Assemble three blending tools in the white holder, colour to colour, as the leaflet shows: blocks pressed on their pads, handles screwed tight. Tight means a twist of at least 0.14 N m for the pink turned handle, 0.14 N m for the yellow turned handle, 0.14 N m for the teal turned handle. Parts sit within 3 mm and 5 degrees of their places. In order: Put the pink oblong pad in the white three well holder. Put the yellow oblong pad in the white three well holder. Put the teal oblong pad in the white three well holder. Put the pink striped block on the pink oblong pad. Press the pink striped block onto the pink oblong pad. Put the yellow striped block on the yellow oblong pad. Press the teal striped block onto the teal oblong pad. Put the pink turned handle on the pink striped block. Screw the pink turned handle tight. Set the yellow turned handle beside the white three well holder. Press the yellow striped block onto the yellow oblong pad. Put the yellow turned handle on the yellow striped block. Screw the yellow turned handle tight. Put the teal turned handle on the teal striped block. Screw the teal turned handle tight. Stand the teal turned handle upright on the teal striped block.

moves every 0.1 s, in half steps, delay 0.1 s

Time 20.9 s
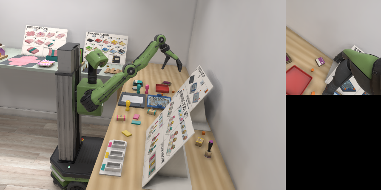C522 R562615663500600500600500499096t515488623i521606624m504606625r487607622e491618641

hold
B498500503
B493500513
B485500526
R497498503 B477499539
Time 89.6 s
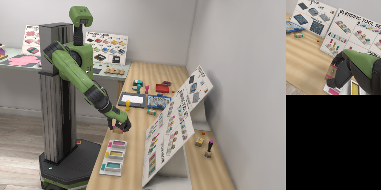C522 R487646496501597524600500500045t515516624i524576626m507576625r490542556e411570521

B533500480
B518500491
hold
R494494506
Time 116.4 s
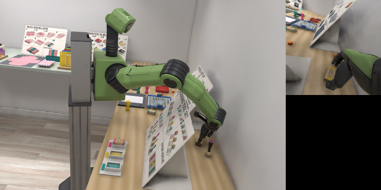C522 R590658510481598509545500589059t515509625i524584625m506584625r490540566e539564468

R499512501
R499506501499500499500
Rt500503500i500496500m500496500
Rt500504500i500495500m500495500
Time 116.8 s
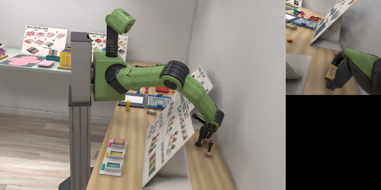C522 R590660510482598509545501589059t515509625i524584625m506584625r490540566e539565468

Ri500495500m500495500
Rt500504500i500495500m500495500
Rt500504500i500495500m500495500
Rt500504500i500495500m500495500
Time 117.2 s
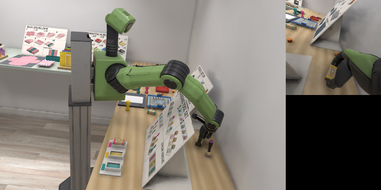C522 R590660510482598509545501589049t515514625i524578625m506578625r490540566e539565468

Rt500501500i499500500m500499500
Rt501508499i500498500m500498499r500500499
Rt501515498i499495499m500495498r500500497
Rt501518497i500492499m500492498
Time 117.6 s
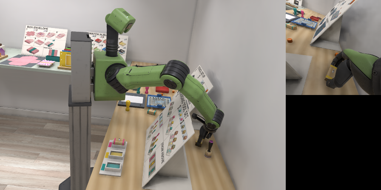C522 R590660510482598509545501589047t515515625i524577625m506576625r490540565e539565468

Rr500500497
R501498501t501518497i499490499m500490498r500500497
R503488500501500501500
R506474497503500506500r500500497
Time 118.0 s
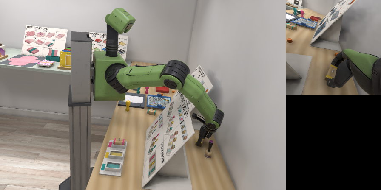C522 R590660510482598509545501589045t515516624i524576626m507576625r490540561e539565468

R511456495504500507500r500501497
R510460496503500506500
R504478499
Rr500501498
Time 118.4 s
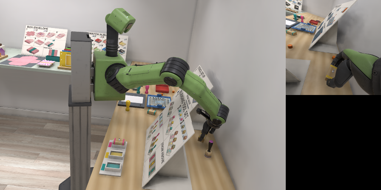C522 R591652509478597511545501589045t515516624i523576626m507576625r490541558e538562469

hold
R500500500500500500500
R500498500r500501499
R499494499501500501500
R497492497503500503500
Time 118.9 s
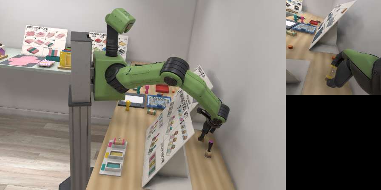C522 R591652509477597511545500589045t515516624i523576626m507576625r490542556e538562469

R497490497503500503500
R496486504503500503500
R487466527504500510500
R475442549505502517500
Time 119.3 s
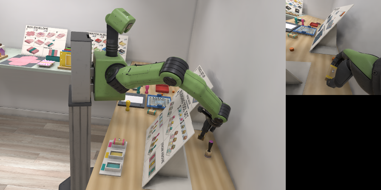C522 R591649510475596513545499589045t515516624i523576626m507576625r490543556e538562469

R475420549508506517500
R481408538508508514500
R485396522511508512500
R488390511513508510500
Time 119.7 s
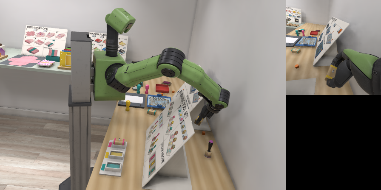C522 R586629520464591520549500587045t515516624i523576626m507576625r490543556e532552470

R486390505511508509500
R483392502511508509500
R479396501511508509500
R475396497513508507500
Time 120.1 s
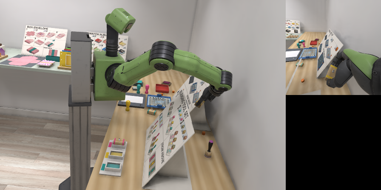C522 R583609521461587529554496584045t515516624i523576626m507576625r490543556e525548468

R470400492511506506500
R469404488510506507500
R466412485510506507500
R464420485508504506500
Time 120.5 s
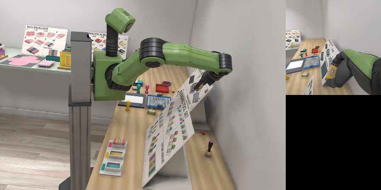C522 R577588519459583537559493581045t515516624i523576626m507576625r490543556e516545465

R471440487507502504500
R479460490504502504500
R489480494
R496494499
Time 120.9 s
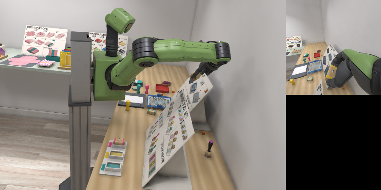C522 R571576517457580541560491579045t515516624i523576626m507576625r490543556e509545462

hold
hold
B498500499
B490500495
B480500488
